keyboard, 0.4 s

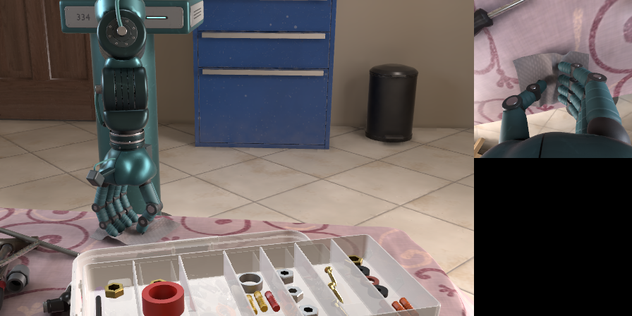R -191 447 992, -1 100 0, -92 -1 39, 19, tips 0 -21 144, 35 17 146, 12 17 146, -12 17 146, -35 17 146. Camera 886, 0 31 95, 100 0 0

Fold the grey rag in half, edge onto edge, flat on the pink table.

> x19 thumb 0 19 -8 index 0 -7 -3 middle 0 -7 -3 ring 0 -7 -3 little 0 -6 -3
